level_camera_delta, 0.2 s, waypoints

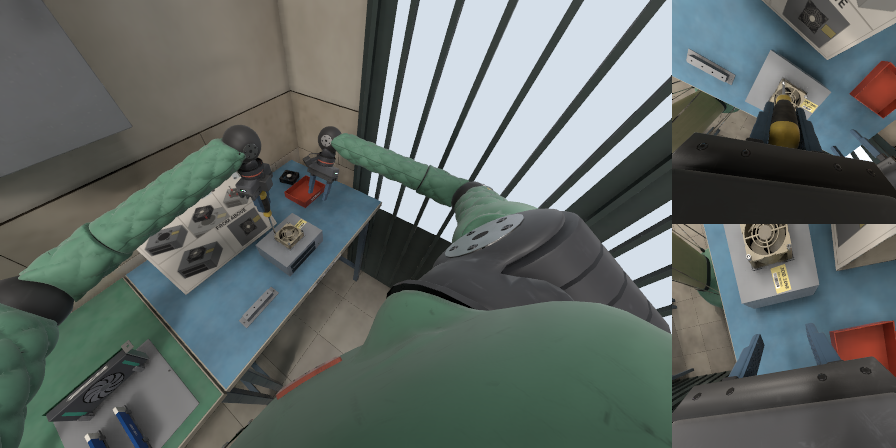R -70 606 653, -25 91 -34, -81 0 58, 60. L -227 507 498, 1 100 0, 29 0 96, 29. Base. Head -38 50. Camera 769, 0 77 64, 100 0 0

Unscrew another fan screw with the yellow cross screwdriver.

R500500500 L500498500500536500471 B500500500 E502500
